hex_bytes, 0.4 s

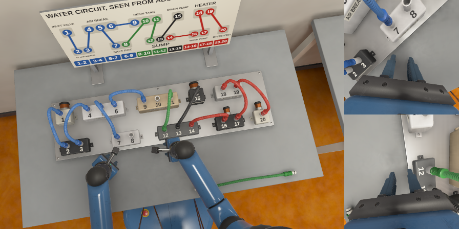R -14 1294 123, -28 95 12, -18 -18 97, 33. L -259 1277 69, 1 95 30, 72 20 -66, 33. Base. Camera 1361, 0 98 21, 100 0 0

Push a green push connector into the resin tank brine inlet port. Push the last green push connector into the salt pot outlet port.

59A76A7908AF4C26BAA5E6CC9D27EA720501A22A5E800800800
